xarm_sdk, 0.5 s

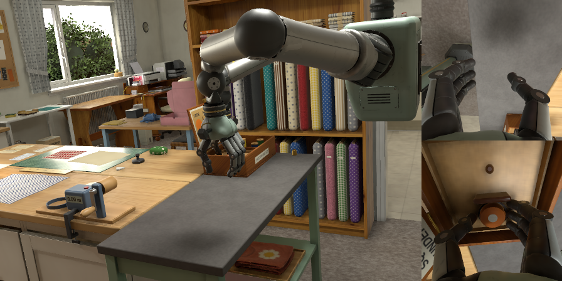R 635 -108 70, -4 0 -100, -100 0 4, 57, tips 0 -37 145, 23 35 147, 0 37 146, -23 35 146. L 427 360 177, -2 0 -100, 100 -5 -2, 59, tips 0 39 145, 23 -37 147, 0 -38 147, -23 -38 147. Base. Camera -98 1359 526, 47 -85 -23, -88 -46 -10
right.set_servo_cartesian([635.5, -108.2, 70.0, 177.7, 0.0, -90.0])
right.set_gripper_position(384)
right.move_thumb(0.0, -37.5, 145.0)
right.move_index(23.0, 34.9, 146.5)
right.move_middle(0.0, 37.2, 146.5)
right.move_ring(-23.0, 35.0, 146.3)
left.set_servo_cartesian([427.3, 360.5, 177.3, -178.9, 0.0, 87.4])
left.set_gripper_position(399)
left.move_thumb(0.0, 39.0, 145.3)
left.move_index(23.0, -37.5, 146.6)
left.move_middle(0.0, -38.0, 146.6)
left.move_ring(-23.0, -38.0, 146.8)
base.move(0.0, 0.0, 0.0)

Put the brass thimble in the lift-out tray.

right.set_servo_cartesian([617.0, -134.3, 109.0, 177.7, 0.0, -90.0])
right.set_gripper_position(299)
right.move_thumb(0.0, -30.4, 145.0)
right.move_index(23.0, 28.3, 146.7)
right.move_middle(0.0, 29.4, 146.4)
right.move_ring(-23.0, 28.4, 146.3)
left.set_servo_cartesian([427.4, 360.9, 177.2, -178.9, -0.1, 87.4])
left.set_gripper_position(404)
left.move_thumb(0.0, 39.4, 145.3)
left.move_middle(0.0, -38.3, 146.6)
left.move_ring(-23.0, -38.3, 146.8)
base.move(-0.1, 0.0, 0.0)
